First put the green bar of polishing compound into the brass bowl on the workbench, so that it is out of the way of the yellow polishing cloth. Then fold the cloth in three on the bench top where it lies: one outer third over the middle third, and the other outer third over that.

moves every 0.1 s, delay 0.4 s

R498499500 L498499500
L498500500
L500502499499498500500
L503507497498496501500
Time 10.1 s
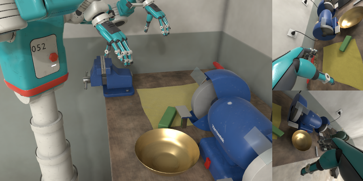C529 R485557391500600500581500442063t510492581i514569582m503570583r492570580l481569568e432524363 L513557453500600500419500559063t510508581i514431582m503430583r492430580l481431568e475552501

L507512495498493502500e503504496
L510517493497491503500e504508494
L512522489496490503500e505509492
L513527486496489502500e505510491
L513531484497488502500e506512488
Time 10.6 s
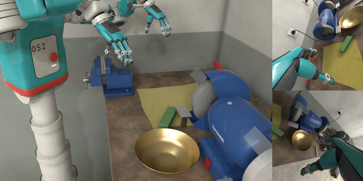C529 R485557391500600500581500442063t510492581i514569582m503570583r492570580l481569568e432524363 L514560452499600498417500556063t510508581i514431582m503430583r492430580l481431568e475553500

L512534481498488501500e508512485
L510536477499489499500e508512484
L508536474499491498500e509512481
L506535471500494496500e509511480
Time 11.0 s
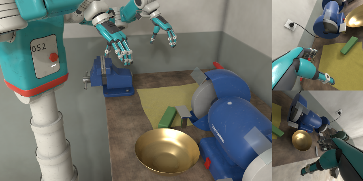C529 R485557391500600500581500442063t510492581i514569582m503570583r492570580l481569568e432524363 L520570447495600493409499542063t510508581i514431582m503430583r492430580l481431568e477558496

R498500500 L503533470500497494500e509509479
L500530470501499493500e508507480
L497527472501501493500e508506480
L496524474501503492500e508504481
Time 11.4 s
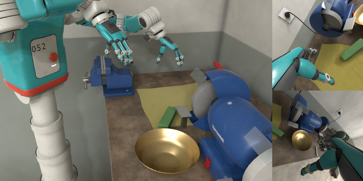C529 R485557391500600500581500442063t510492581i514569582m503570583r492570580l481569568e432524363 L525585437497599490404500529063t510508581i514431582m503430583r492430580l481431568e481562489

L495520476501505491500e507503482
L495515479501505492500e506501484
L495512483501505494500e505501486
L495508488501505495500e504500489
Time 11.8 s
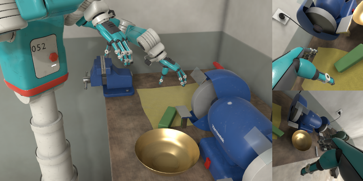C529 R485557391500600500581500442063t510492581i514569582m503570583r492570580l481569568e432524363 L526597425507599491404509528063t510508581i514431582m503430583r492430580l481431568e484564482

L496505492501503496500e502500492
L497502496e501500495
L497501499500501499500
hold
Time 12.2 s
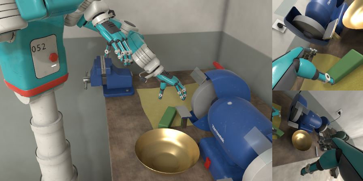C529 R485557391500600500581500442063t510492581i514569582m503570583r492570580l481569568e432524363 L525604417516598492408518535063t510508581i514431582m503430583r492430580l481431568e486564477

L498499500
hold
hold
hold
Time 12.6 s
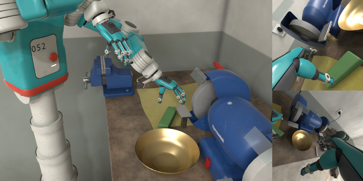C529 R485557391500600500581500442063t510492581i514569582m503570583r492570580l481569568e432523363 L525605415519598492410521537063t510508581i514431582m503430583r492430580l481431568e486564476

hold
L497498500
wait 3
R488497493 L498505500t500497501i500502501m500501500r500502500l500501501
R477494486 L498512500t500488503i500506502m500503501r500505500l500503502
R465491478 L497519500t500496501i500504501m500501500
